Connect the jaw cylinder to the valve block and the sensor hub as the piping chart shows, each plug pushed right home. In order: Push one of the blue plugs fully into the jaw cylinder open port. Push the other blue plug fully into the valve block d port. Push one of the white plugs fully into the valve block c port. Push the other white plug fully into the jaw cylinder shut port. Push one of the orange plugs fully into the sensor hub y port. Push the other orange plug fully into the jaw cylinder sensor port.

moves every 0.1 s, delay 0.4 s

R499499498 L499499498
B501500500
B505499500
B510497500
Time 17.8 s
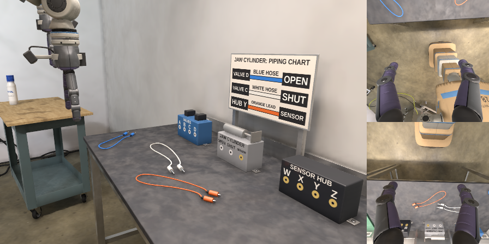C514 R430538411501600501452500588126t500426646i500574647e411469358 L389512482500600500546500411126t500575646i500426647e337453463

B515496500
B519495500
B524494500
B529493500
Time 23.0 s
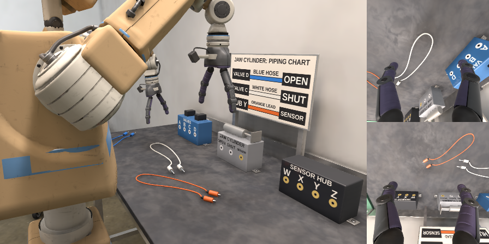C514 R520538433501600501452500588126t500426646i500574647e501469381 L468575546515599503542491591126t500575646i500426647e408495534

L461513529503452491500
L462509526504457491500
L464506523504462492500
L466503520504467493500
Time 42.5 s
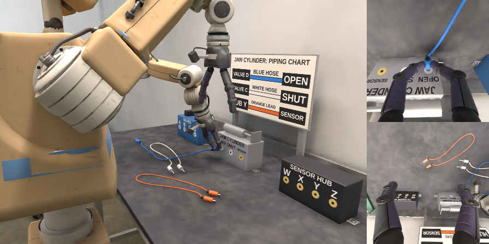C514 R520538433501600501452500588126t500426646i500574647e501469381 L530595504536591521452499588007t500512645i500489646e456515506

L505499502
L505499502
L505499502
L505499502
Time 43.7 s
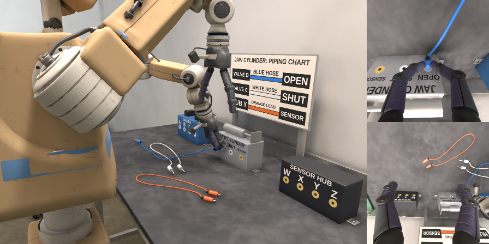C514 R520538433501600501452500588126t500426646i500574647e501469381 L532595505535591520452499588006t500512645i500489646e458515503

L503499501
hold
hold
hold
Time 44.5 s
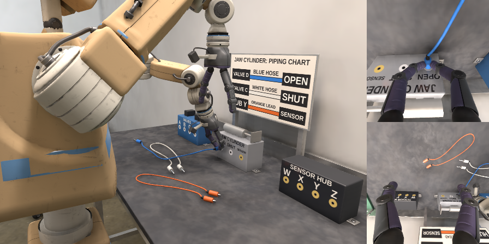C514 R520538433501600501452500588126t500426646i500574647e501469381 L533595505535591520452499588006t500512645i500489646e458515503

L503499501
hold
L503499501
L503499501
hold
L504499501
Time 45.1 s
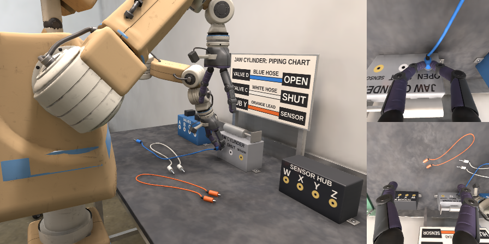C514 R520538433501600501452500588126t500426646i500574647e501469381 L533595505535591520452499588006t500512645i500489646e458515502

hold
L504499501
L505500501
hold
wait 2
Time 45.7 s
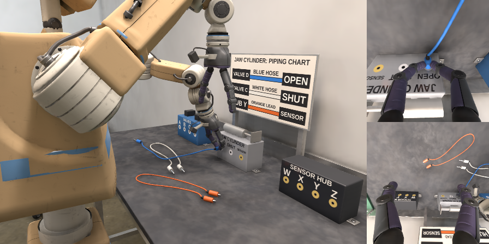C514 R520538433501600501452500588126t500426646i500574647e501469381 L534595505535591520452499588006t500512645i500489646e459515502

L504500501
L503500500
L501500500
L500500499
L500500499
L499500498
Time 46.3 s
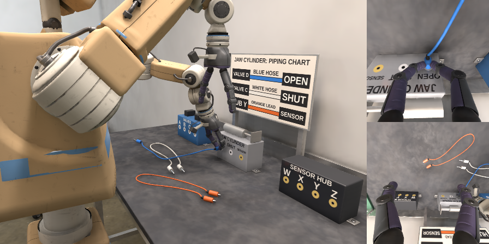C514 R520538433501600501452500588126t500426646i500574647e501470381 L534595505535591520452499588006t500512645i500489645e459515502

hold
L499500498
hold
hold
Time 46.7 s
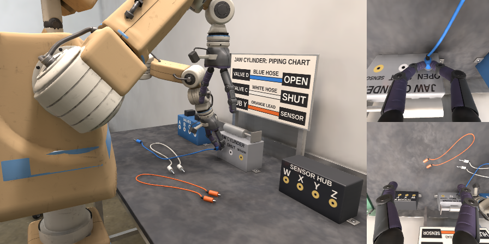C514 R520538433501600501452500588126t500426646i500574647e501469381 L533595505536591521452499588006t500512645i500489645e458515503

hold
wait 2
L498500497
L497500497
L496500497
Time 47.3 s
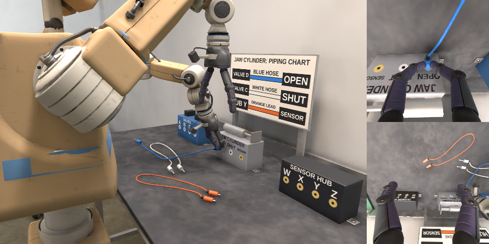C514 R520538433501600501452500588126t500426646i500574647e501469381 L533595505536591521452499587006t500512645i500489645e458515503

L495500496
hold
hold
hold
hold
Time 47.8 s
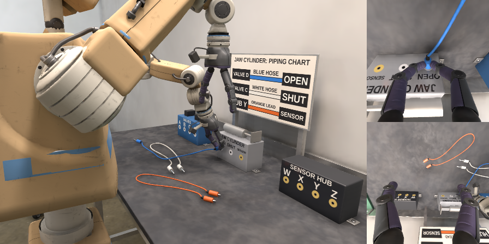C514 R520538433501600501452500588126t500426646i500574647e501469381 L533595505536591521451499587006t500512645i500489646e457515504

hold
L498498499500500500500
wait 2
Lt500480490i500529483
L499498499500500500500t500485493i500524488
Lt500489495i500519491
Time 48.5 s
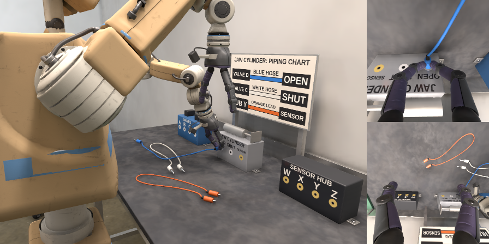C514 R520538433501600501452500588126t500426646i500574647e501469381 L533595505537591521451499587006t500512645i500489646e457515504

Lt500493497i500512495
Lt500497499i500506498
hold
Lt500498499i500503499
Lt500499500i500501500
Lt500501500i500498500
Lt500504500i500496500
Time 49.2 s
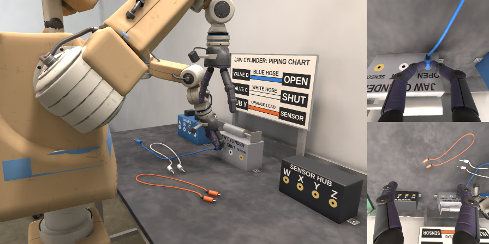C514 R520538433501600501452500588126t500426646i500574647e501469381 L533594505537591521452499587006t500512645i500489646e457515504

Lt500509500i500491500
Lt500510500i500489500
Lt500506500i500493500
hold
L497497498
L493495495
L491491494500500501500
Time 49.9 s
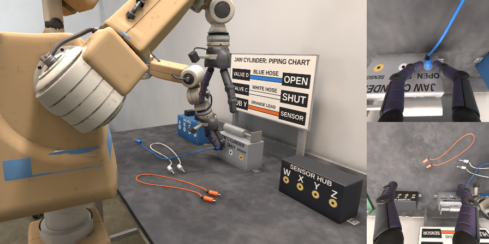C514 R520538433501600501452500588126t500426646i500574647e501469381 L533594505537591521451499587023t500521646i500481646e457515504

L492487495
L493485496
L492485496
L492486496
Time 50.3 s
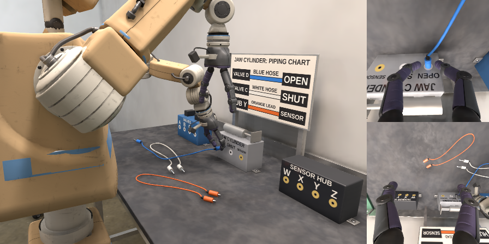C514 R520538433501600501452500588126t500426646i500574647e501469381 L532594504537591521452500587028t500523645i500478646e457514505

L494489497
L496493497
L498496498
hold
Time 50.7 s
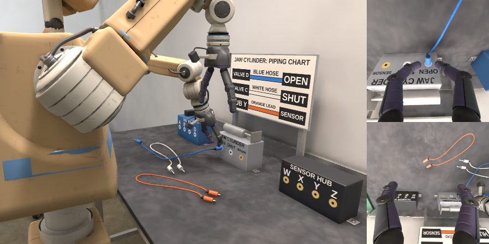C514 R520538433501600501452500588126t500426646i500574647e501469381 L529589503536591521452499587028t500523645i500478646e455511507

hold
L499499499
L496498500500498500500
L490497503500494500500
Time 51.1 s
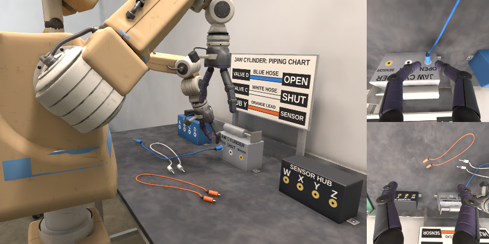C514 R520538433501600501452500588126t500426646i500574647e501469381 L528586502536591521452499587028t500523645i500478646e455510508

L483495507500490500500
L476493512500485500500e492492508
L473492513500483500500e493485506
L471493514501481500500t500500501e493482504
L471494514501481500500e494482502
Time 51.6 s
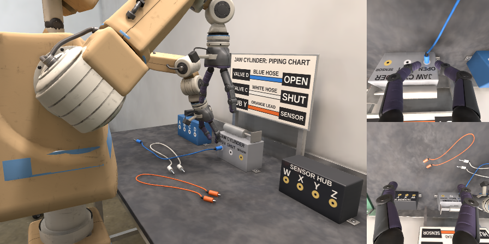C514 R520538433501600501452500588126t500426646i500574647e501469381 L527586503535591522448499586028t500523645i500478646e454509508

L471496515501482500500e494483501
L472495515500482500500e495482500
L471496514500481501500e496483499
L471497514500481501500e496485498
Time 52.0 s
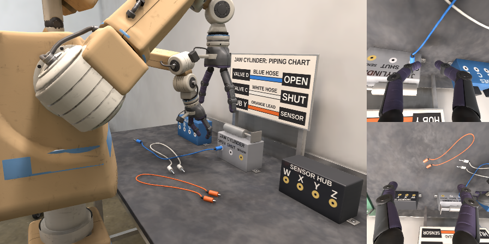C514 R520538433501600501452500588126t500426646i500574647e501469381 L517583509530591530430500572028t500523646i500478646e450504512

L472498514501482500500
L472498515501482500500e495493502
L472497517500481500500e495491501
L473498517500481501500
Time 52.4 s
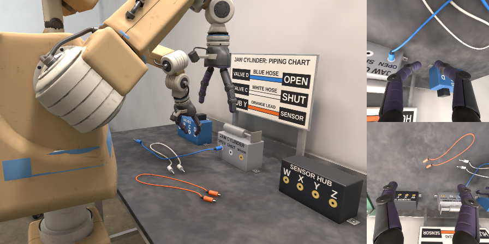C514 R520538433501600501452500588126t500426646i500574647e501469381 L505582516522590537414500551028t500523646i500478646e447497513

L472498517500481501500
L471498518501482501500e493495505
L469500518501482500500
L469501518500482500500
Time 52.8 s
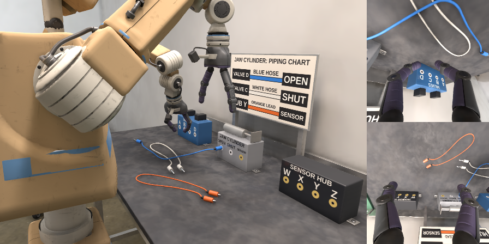C514 R520538433501600501452500588126t500426646i500574647e501469381 L494582523512590542404500527028t500523646i500478646e444492514

L468503519500481501500e489504510
L470504520500482501500
L470504520501482500500
L471505520501482500500
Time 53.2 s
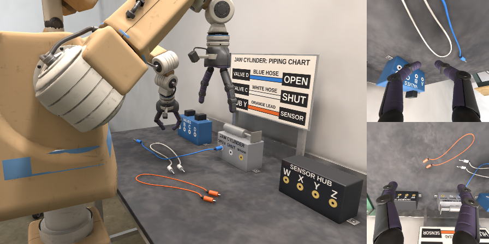C514 R520538433501600501452500588126t500426646i500574647e501469381 L482582531500590544400499502028t500523646i500478646e440490517

L470507521500481500500
L471509520500481500500
L473509519500482501500
L476509517501482501500
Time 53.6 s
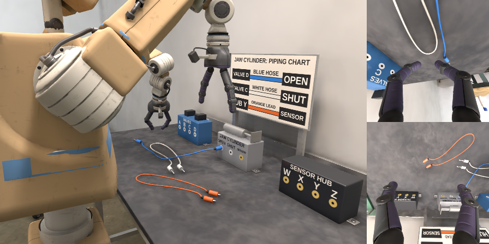C514 R520538433501600501452500588126t500426646i500574647e501469381 L469584540489590542403499476028t500523646i500478646e434492522

L477510517501482500500e497510505
L481512516501483500500
L485514513500486500500
L489516510500489500500
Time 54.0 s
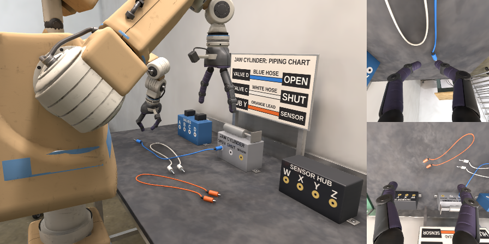C514 R520538433501600501452500588126t500426646i500574647e501469381 L458588549478590537413499451028t500523646i500478646e429496527

L493516507501492500500
L496512503501495500500
L498505500
L499500499
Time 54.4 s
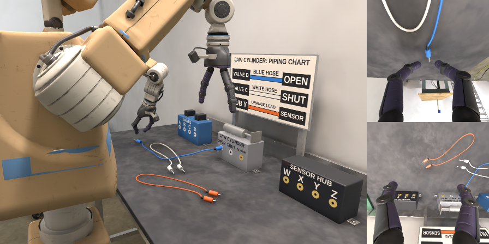C514 R520538433501600501452500588126t500426646i500574647e501469381 L450594556469590531427498432028t500523646i500478646e428501529

hold
hold
L500499498
L500500498
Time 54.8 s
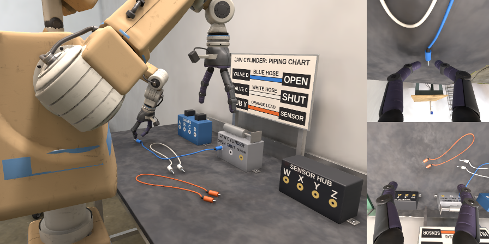C514 R520538433501600501452500588126t500426646i500574647e501469381 L448600559466590529433499426028t500523646i500478646e429505529

L500501498500501499500
L500502498
L499503498
L499504497500501500500
L500504497
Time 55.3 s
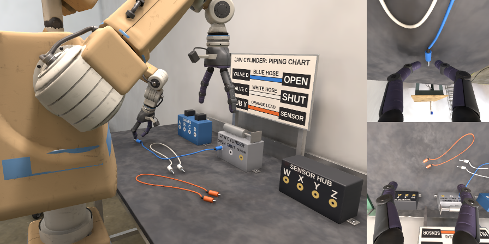C514 R520538433501600501452500588126t500426646i500574647e501469381 L448600559467590529433499426028t500523646i500478646e429505529

L500504498
L500504499
L500503498500501499500
L500501498
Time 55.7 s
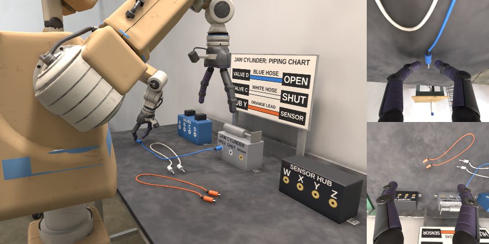C514 R520538433501600501452500588126t500426646i500574647e501469381 L448602558468590529432499427028t500523646i500478646e429506529

hold
L499499499
hold
L499499498
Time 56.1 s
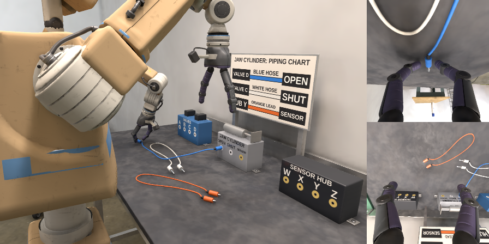C514 R520538433501600501452500588126t500426646i500574647e501469381 L448604558468590529431499428028t500523646i500478646e429508529

L499499498
L499500498
hold
hold
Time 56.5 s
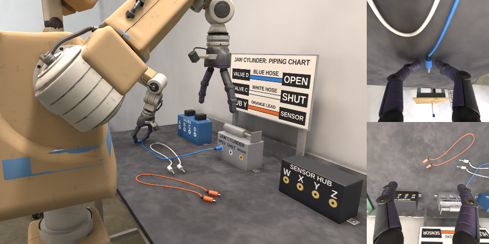C514 R520538433501600501452500588126t500426646i500574647e501469381 L448605558469590529431499428028t500523646i500478646e429508530

L500498499
hold
L499499499
hold
L499499498
hold
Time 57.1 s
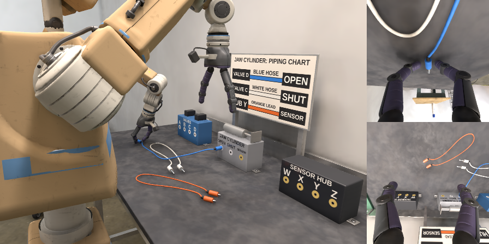C514 R520538433501600501452500588126t500426646i500574647e501469381 L448605558469590529431500428028t500523646i500478646e429508530

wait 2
Lt500494500i500504501
hold
Lt500494499i500504500
Lt500494500i500506500
L499499499t500495500i500506500
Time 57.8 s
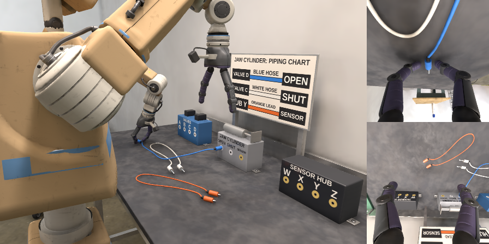C514 R520538433501600501452500588126t500426646i500574647e501469381 L448605558469590529431499428028t500523646i500478646e429508530

Lt500495500
Lt500494500i500506500
Lt500491496i500514494
Lt500482491i500527486
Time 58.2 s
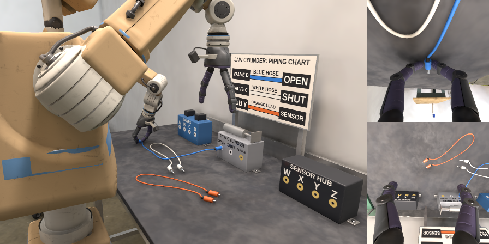C514 R520538433501600501452500588126t500426646i500574647e501469381 L448605558469590529431500428015t500515646i500483647e429508530

Lt500476485i500537476
Li500535478
L499497498t500476486i500536478
L500494498t500478489i500533482
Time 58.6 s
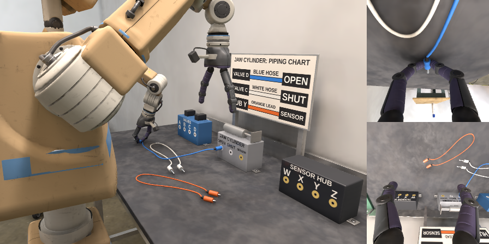C514 R520538433501600501452500588126t500426646i500574647e501469381 L448605558469590529431500428009t500512646i500486647e429508530

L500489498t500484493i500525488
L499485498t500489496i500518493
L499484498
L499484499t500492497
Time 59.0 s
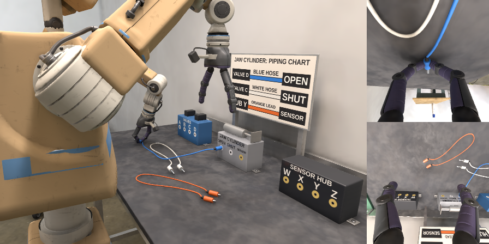C514 R520538433501600501452500588126t500426646i500574647e501469381 L448605558469590529431500428007t500511645i500487646e429508530

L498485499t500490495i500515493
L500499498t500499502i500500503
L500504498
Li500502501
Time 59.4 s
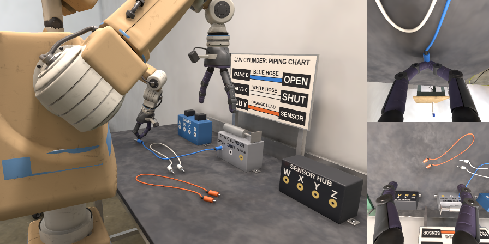C514 R520538433501600501452500588126t500426646i500574647e501469381 L448600558469590530431500428000t500506644i500494644e427506530

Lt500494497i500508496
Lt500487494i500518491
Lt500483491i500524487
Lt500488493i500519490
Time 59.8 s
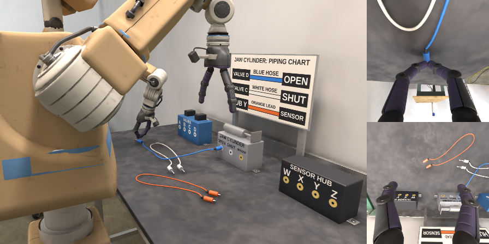C514 R520538433501600501452500588126t500426646i500574647e501469381 L448600558469590529431499428000t500507647i500492647e427505530

Lt500501497i500504496
Lt500512500i500490500
Lt500514501i500486501
hold
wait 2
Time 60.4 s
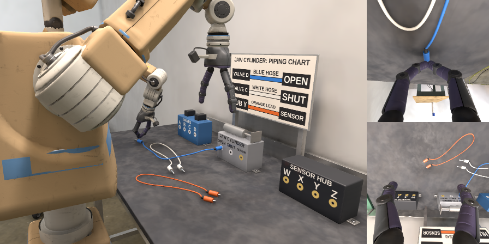C514 R520538433501600501452500588126t500426646i500574647e501469381 L448600558469590529431500428000t500507645i500494645e427505530

hold
L500499499
L500501499
L500503499
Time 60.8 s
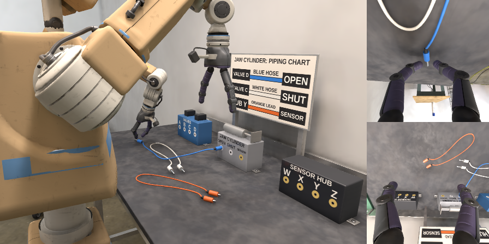C514 R520538433501600501452500588126t500426646i500574647e501469381 L448600558469590529431500428023t500520646i500481647e427505530

L500504499500499500500
L500504500
L499504500501499500500
L499504499501499500500
L499504499
